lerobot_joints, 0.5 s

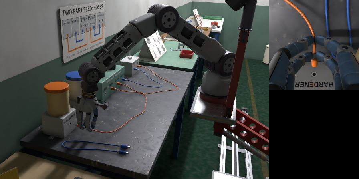R joints -44 53 76 -4 48 -44, 776 476 57, 7 0 -100, -2 100 0, 1, tips 18 -8 148, 18 9 148, -18 10 147, -18 -10 146. Torso joints 430. Base. Camera 281 1323 654, 29 -87 -39, -94 -33 4
{"j1.pos": -44.4, "j2.pos": 52.9, "j3.pos": 76.3, "j4.pos": -3.8, "j5.pos": 47.7, "j6.pos": -44.2, "grip.pos": 1, "thumb_x.pos": 18.4, "thumb_y.pos": -7.6, "thumb_z.pos": 147.6, "index_x.pos": 18.4, "index_y.pos": 9.5, "index_z.pos": 147.6, "middle_x.pos": -18.4, "middle_y.pos": 10.0, "middle_z.pos": 146.6, "ring_x.pos": -18.4, "ring_y.pos": -9.8, "ring_z.pos": 146.5, "t1.pos": 430.0, "forward.pos": 0.0, "left.pos": 0.0, "turn_left.pos": 0.0}

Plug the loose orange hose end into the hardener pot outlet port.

{"j1.pos": -43.6, "j2.pos": 54.2, "j3.pos": 73.4, "j4.pos": -3.6, "j5.pos": 49.3, "j6.pos": -44.9, "grip.pos": 0, "thumb_x.pos": 18.5, "thumb_y.pos": 0.1, "thumb_z.pos": 144.2, "index_x.pos": 18.4, "index_y.pos": -1.3, "index_z.pos": 143.0, "middle_x.pos": -18.4, "middle_y.pos": 2.9, "middle_z.pos": 143.8, "ring_x.pos": -18.4, "ring_y.pos": -3.0, "ring_z.pos": 143.6, "t1.pos": 430.0, "forward.pos": 0.0, "left.pos": -0.2, "turn_left.pos": 0.0}
